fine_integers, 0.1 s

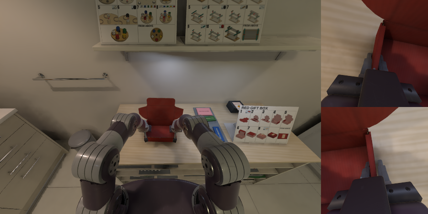R 542 -127 24, 44 -7 -89, 0 -100 7, 21. L 546 113 25, 45 -1 -90, -2 -100 0, 18. Base. Camera 17 -2 802, 73 0 -69, -1 -100 0
54185,-12717,2374,29885,262,6977,2090,54552,11268,2508,30553,-269,7175,1809,0,0,0

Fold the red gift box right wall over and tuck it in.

54082,-12722,206,29613,156,7082,2090,54591,11331,1826,30510,-277,7406,1761,9,1,1
